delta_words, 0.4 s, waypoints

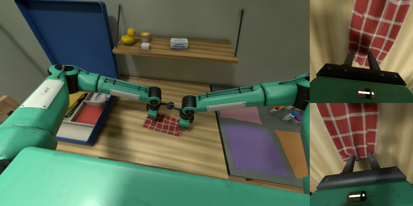R 159 625 321, 0 100 2, 26 -2 97, 44. L -1 625 378, 1 100 3, -25 3 -97, 42. Base. Head 9 52. Camera 648, 0 79 62, 100 0 0

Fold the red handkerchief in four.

R left 1 up 19 near 1 tipaway 0 L right 1 up 19 near 1 tipaway 0 B500500500 E499500
